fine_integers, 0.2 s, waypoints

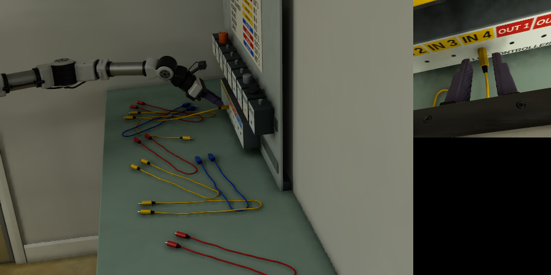R 1057 -267 91, 71 -30 -64, -39 -92 0, 28. Base. Camera 85 -1923 871, 44 79 -43, 86 -51 -6
105731,-26665,9093,26474,-5380,12364,2771,0,0,0

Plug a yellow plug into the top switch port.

101270,-26348,10093,26456,-5349,12408,2771,-2,-1,-1
